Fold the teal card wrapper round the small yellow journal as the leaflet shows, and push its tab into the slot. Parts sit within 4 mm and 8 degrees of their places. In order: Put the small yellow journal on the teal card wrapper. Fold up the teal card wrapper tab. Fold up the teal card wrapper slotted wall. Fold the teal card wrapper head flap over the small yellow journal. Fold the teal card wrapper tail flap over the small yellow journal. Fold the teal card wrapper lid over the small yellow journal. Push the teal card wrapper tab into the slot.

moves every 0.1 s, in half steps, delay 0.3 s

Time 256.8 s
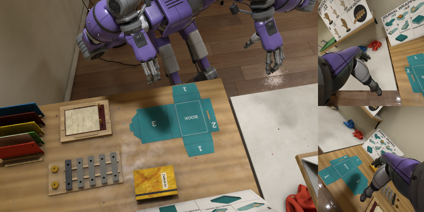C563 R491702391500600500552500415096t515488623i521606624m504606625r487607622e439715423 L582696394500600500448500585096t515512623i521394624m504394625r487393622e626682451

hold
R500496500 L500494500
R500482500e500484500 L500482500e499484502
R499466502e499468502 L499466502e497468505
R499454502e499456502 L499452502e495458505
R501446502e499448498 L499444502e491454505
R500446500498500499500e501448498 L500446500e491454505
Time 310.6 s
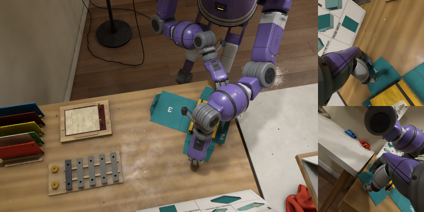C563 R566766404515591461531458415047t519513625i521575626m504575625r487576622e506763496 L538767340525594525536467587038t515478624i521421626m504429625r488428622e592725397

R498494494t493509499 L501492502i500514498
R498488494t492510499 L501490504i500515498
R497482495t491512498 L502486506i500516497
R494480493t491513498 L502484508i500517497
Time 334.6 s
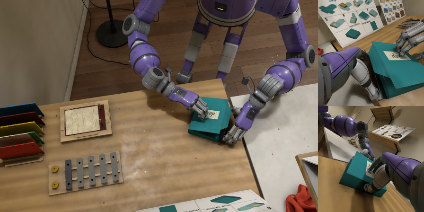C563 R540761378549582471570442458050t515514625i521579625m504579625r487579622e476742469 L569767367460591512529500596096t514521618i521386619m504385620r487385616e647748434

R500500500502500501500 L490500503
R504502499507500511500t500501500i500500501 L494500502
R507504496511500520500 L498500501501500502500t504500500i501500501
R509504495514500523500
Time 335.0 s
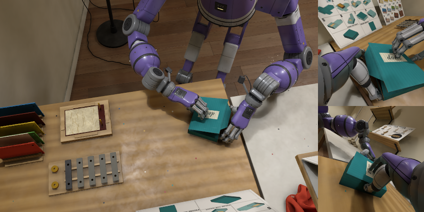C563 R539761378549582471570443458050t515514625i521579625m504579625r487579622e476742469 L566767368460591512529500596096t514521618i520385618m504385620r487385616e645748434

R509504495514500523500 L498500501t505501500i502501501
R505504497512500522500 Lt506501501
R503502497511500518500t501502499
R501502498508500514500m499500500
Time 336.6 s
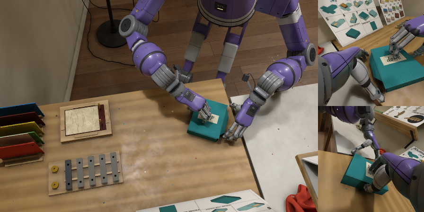C563 R541762377525596485582471451050t515515624i521579626m504580626r487579622e474733459 L573767372459591512528500596096t517526616i522380616m503381618r487381614e652747439

L500504546i500501500
Rm500498499 L485504521
Rt500502500 L481508507
Rm501497499 L484508502
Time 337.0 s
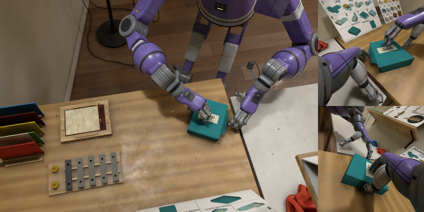C563 R540762377525596485582471451049t516515624i521579626m504580626r487579622e474733459 L575767385459591512528500596096t515525616i521382616m503381617r487381614e657746450

L486510504
L488510503i501500500
Rt500502500m500498500 L488510503i502500500
L490506503i502500501
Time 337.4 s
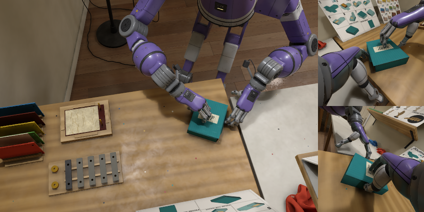C563 R541762377525596485582471451049t515515624i521579626m504579625r487579622e474733459 L573768386459591511527500596096t515525616i520382616m503381617r487381614e654748450

Rt500501500 L490504503
L490502503i504501502
Rm500501501
Li505503501
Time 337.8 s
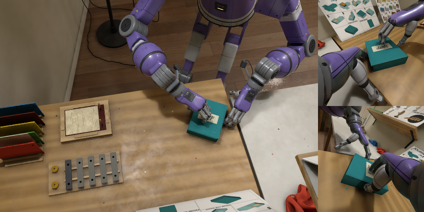C563 R540762377525596485582471451049t515514625i521579626m504577625r487579622e474733459 L571770386459591511527500596096t515525616i519380616m503381617r487381614e653749451

Rt500503500 Li505503501
Rm499502501 Li506503501
R498498501t500501500i500503500m499505501r500502500 L500498500i506504502
R481474507499502496500t500495500i500508500m499512500r500508500 L525484487502506499500
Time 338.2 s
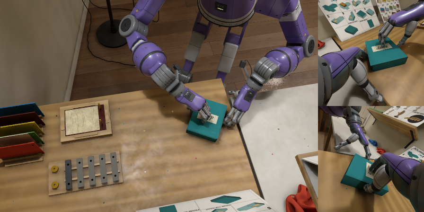C563 R540762377525596485582471451049t515514625i521579626m504577625r487579622e474733459 L571770386459591511526500596096t516525616i519380615m503381617r487381614e652749451

R462448512497504495500t501488500i500513500m500516499r500513500 L552468470500508500500
R451430517496504493500t501482499i500516499m500516499r500516500 L558448460500508500500i500500501
R451426517496502493500t501482499i500517499m501516499r500514499 L547434460i497498499
R453428517496500493500t500487499m501510500r500510499 L537428461
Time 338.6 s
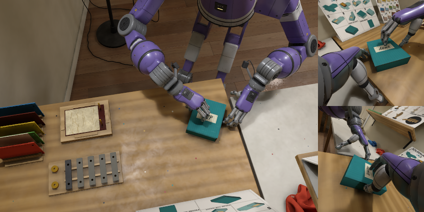C563 R536757379526595484581469450064t515509625i521586626m503588626r487587622e471732461 L576766383459591512529500596096t516525616i525384617m503381617r487381614e657746448

R457434516497498495500r500507500 L532432465
R472456512 L522454475i499499500
R489480505499500498500 L510480489
hold
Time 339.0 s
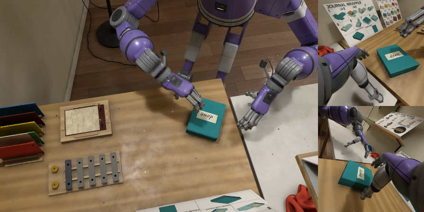C563 R527742382531593481579464451096t515490624i521603625m504603625r487602621e464727466 L584752376460591513531500595096t515525616i522382616m503381617r487381614e663737440

L500500500
hold
hold
hold
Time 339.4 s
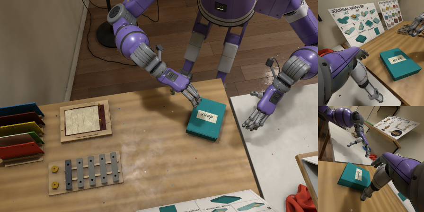C563 R525739383532593480579463451096t515490624i521603625m504604625r487604622e463726466 L586750374460591514531500595096t515525616i521381617m503381617r487381614e664735438

hold
hold
hold
hold
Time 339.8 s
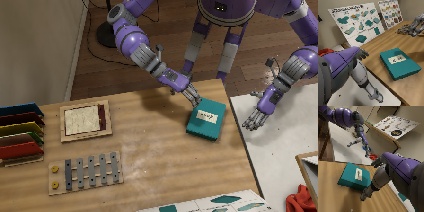C563 R525739383532593480579463451096t515490624i521603625m504604625r487604622e463726466 L586750374460591513531500595096t515525616i521381617m503381617r487381614e664735439

hold
hold
hold
hold
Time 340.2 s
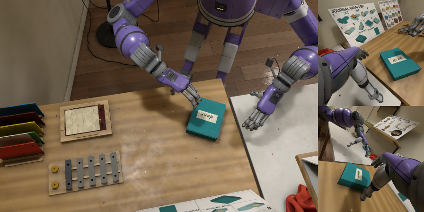C563 R525739383532593480579463451096t515490624i521603625m504604625r487604622e463726466 L586750374460591513531500595096t515525616i521381617m503381617r487381614e664735439

done
